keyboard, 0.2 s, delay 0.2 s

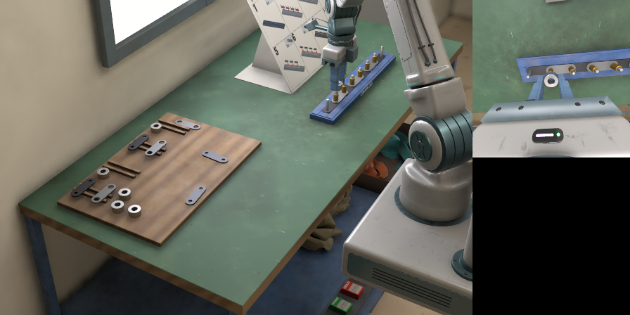R 250 979 1716, 0 100 -1, 54 0 84, 28. Base. Camera 1058, -1 58 82, 100 2 0

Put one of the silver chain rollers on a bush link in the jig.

> a1 f5 s1 x11
